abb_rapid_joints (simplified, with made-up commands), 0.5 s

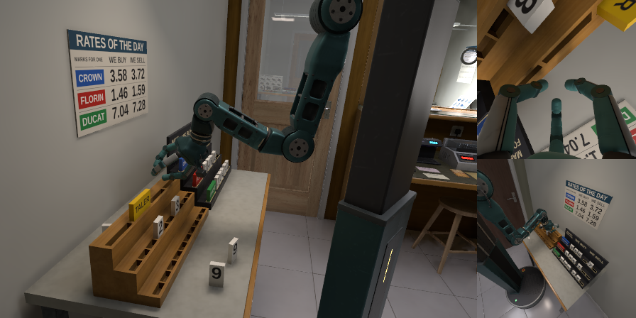R joints -46 3 113 -10 -106 -9, 405 290 175, 58 50 -64, 31 59 75, 33, tips 0 -25 152, 22 12 152, -22 12 152. Torso joints 844. Base. Camera -324 753 503, 64 -70 -31, -72 -69 7
MoveAbsJ [-45.6,3.1,113.5,-10.3,-106.0,-8.7], v10, fine, tool0;
g_MoveTo 33.2;
Set_thumb [0.0,-24.9,152.4];
Set_index [21.6,12.4,152.4];
Set_middle [-21.5,12.4,152.5];
Set_torso [844.0];
Set_base [0.0,0.0,0.0];

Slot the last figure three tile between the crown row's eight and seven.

MoveAbsJ [-52.3,6.0,112.1,-30.2,-107.8,-61.5], v200, fine, tool0;
g_MoveTo 33.1;
Set_thumb [0.0,-24.8,152.4];
Set_index [21.9,12.5,152.6];
Set_middle [-22.5,12.7,152.7];
Set_base [0.0,-0.1,0.0];
